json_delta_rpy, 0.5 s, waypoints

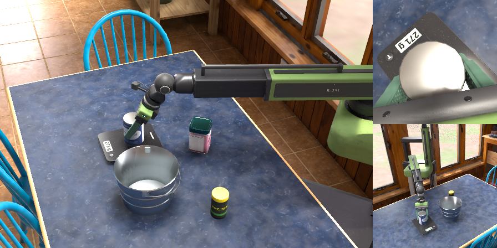R 841 368 827, 49 14 -86, 27 -96 0, 73. Camera 102 1611 2036, 30 -71 -64, -92 -40 3

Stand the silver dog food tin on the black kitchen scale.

{"arm": {"position": {"x": -0.1, "y": 0.0, "z": -0.1}, "grip": 0.86}}
